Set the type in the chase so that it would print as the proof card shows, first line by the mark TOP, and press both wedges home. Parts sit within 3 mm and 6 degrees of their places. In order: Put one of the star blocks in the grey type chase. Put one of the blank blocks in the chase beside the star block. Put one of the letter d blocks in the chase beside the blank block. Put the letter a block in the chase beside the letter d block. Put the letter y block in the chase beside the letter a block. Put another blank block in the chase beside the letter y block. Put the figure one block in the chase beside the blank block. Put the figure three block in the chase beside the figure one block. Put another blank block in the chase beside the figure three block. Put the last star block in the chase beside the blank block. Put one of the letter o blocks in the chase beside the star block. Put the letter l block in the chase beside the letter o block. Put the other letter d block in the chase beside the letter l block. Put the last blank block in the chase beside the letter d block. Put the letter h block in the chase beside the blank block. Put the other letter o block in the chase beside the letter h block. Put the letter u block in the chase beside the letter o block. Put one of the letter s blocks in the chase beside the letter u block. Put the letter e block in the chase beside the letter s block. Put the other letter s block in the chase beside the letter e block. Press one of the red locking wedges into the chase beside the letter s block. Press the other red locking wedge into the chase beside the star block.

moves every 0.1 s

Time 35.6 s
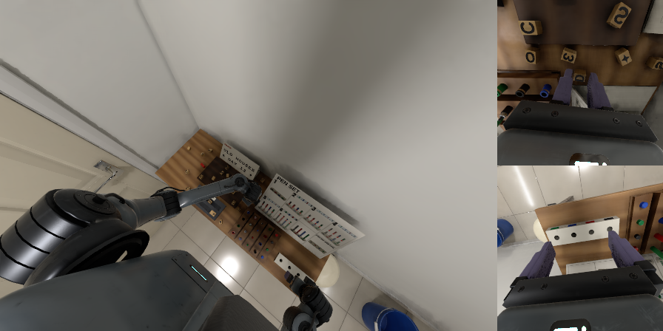C568 R552710198499600500422500562094e489629137 L504734289500600501574500567029e427647272 E537569

L500514500
L500512500
L500508500
L500504499
L500501500
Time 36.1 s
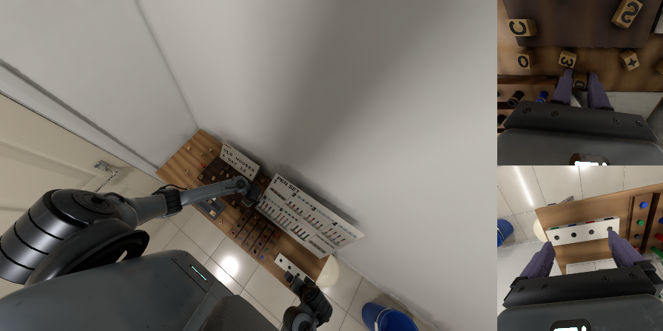C568 R552710198499600500422500562094e489629137 L504739289500600501574500567029e428647274 E537569

hold
L500500500500500500484
L500500500
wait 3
L500500500500500500491
hold
hold
L500491500
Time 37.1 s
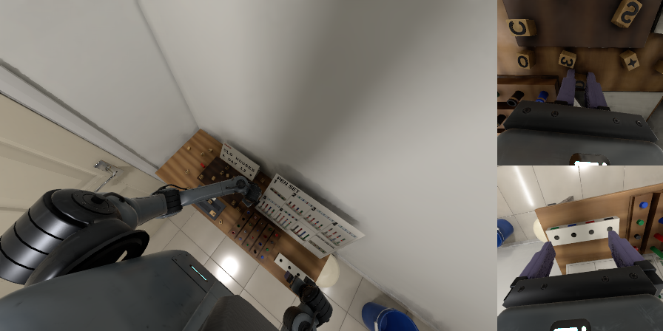C568 R552710198499600500422500562094e489629137 L504739289500600501574500567021e428647274 E537569

L498481500
L488474499501499499500
L476472497501498498500
L461480493502497498500
L450489490503496498500
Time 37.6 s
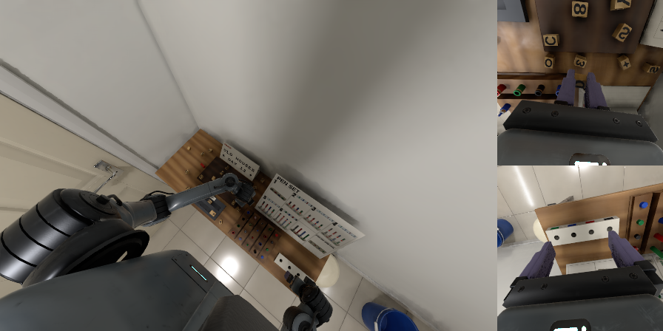C568 R552710198499600500422500562094e489629137 L494727288502600503572496569021e415647268 E537569

L445494487503496497500
L444496487503496497500
L445499487503495497500
L445502488503495497500e444459513
L443506488503496497500e452457513
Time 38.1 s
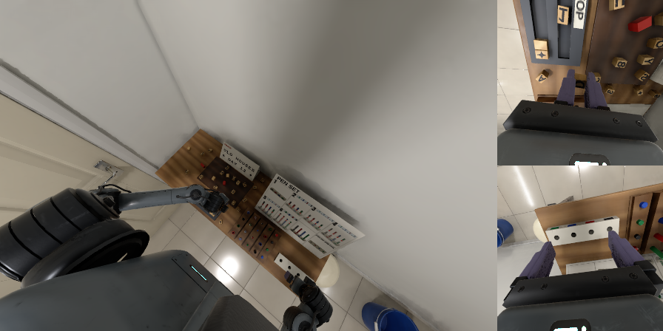C568 R552710198499600500422500562094e489629137 L464725281507599509565488575021e382630272 E537569

L445510489503496497500e462460511
L454513492503496497500
L466515495503497498500
L483515499
L496513502
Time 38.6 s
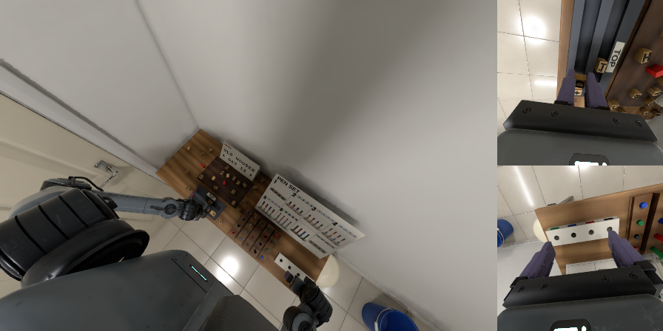C568 R551710198499600500422500562094e489629137 L443732278511598514560482578021e370617275 E537569

L501508502
hold
hold
hold
L504502498
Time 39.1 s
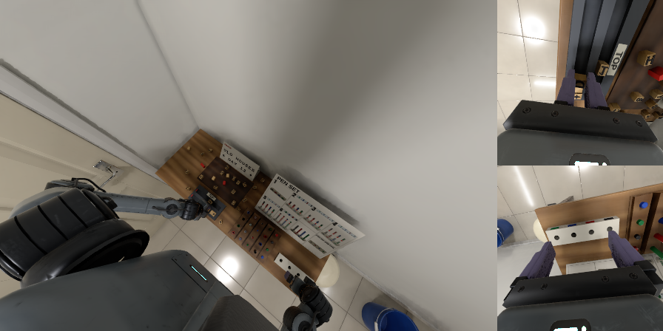C568 R552710198499600500422500562094e489629137 L443735278510598514560482578021e371618274 E537569

L506505497
L504505497
L501504498
L500503499496500503500
L501503500492500505500
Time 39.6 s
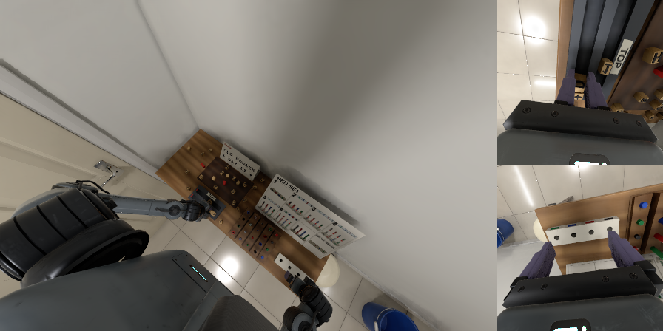C568 R551710198499600500422500562094e489629137 L444737277509599512561485578021e373621273 E537569

L501504500491500507500
L502504500492500507514
L502502499495500504508
L501501499
L501501499499500500500
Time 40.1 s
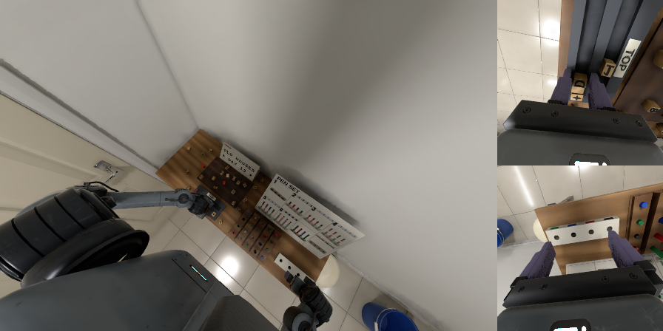C568 R552710198499600500422500562094e489629137 L445738277500600501561499579032e377626273 E537569

hold
L500500501
hold
hold
hold
L501490499500499500500
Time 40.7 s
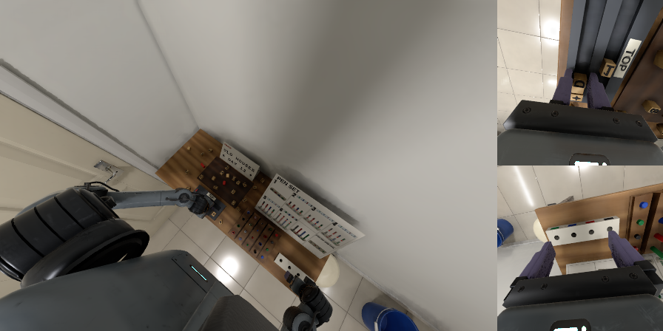C568 R552710198499600500422500562094e489629137 L445738277500600501561499579029e378626273 E537569

L505480496500495500500
L517479486500480500500
L531483475500464500505
L537493469500457500500
L534501471500459500500
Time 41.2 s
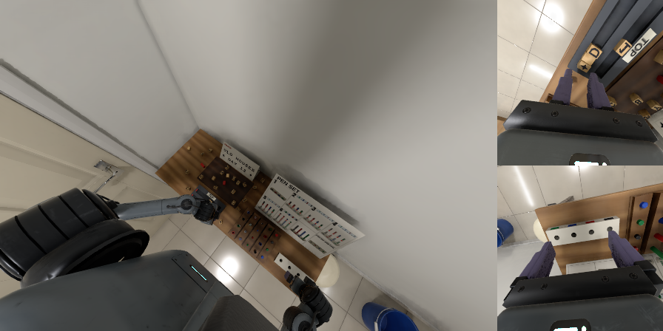C568 R552710198499600500422500562094e490629137 L457730267500600501519499598029e380631260 E537569

L524505479500470500500
L514505489500482500500
L506503496500492500500
L502501499
L500500500500500500500
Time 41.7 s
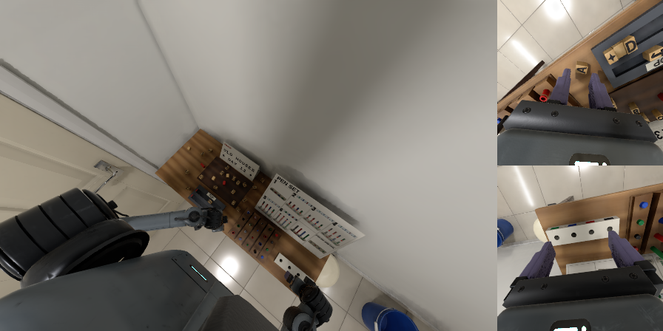C568 R551710198499600500422500562094e489629137 L464732261499600500487499599034e385635253 E537569

L500500500
hold
L500504500
L500509501
L500513501
L500515500
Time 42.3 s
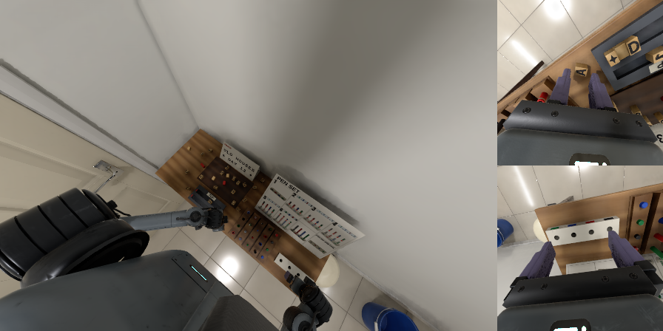C568 R552710198499600500422500562094e489629137 L464735261499600500487500599034e386636254 E537569

L500513501
L500509501
hold
L500501500
L500500500500500500479
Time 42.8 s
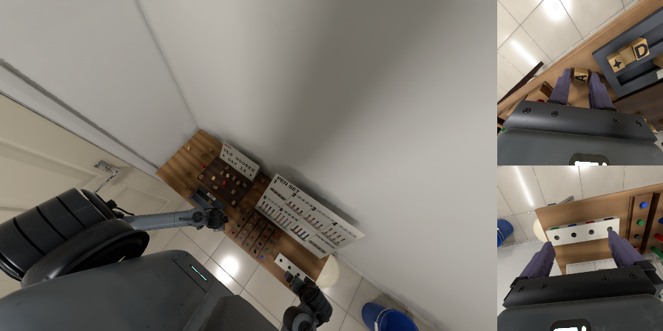C568 R552710198499600500422500562094e489629137 L464739261499600500487500599034e388637254 E537569

L500501501
hold
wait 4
L500500500500500500491
hold
hold
